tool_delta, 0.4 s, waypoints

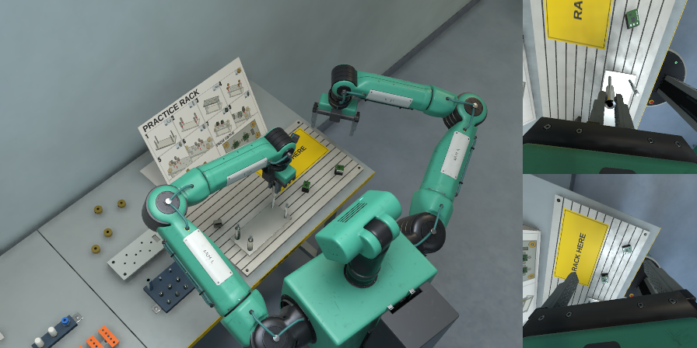R 283 1422 1173, -1 100 0, 97 1 -24, 110. L 104 1485 988, 0 100 -1, 72 -1 -69, 16. Base. Camera 1616, 4 82 57, 100 -4 0

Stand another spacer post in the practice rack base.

R500500500 L500500555499501500497 B500500500
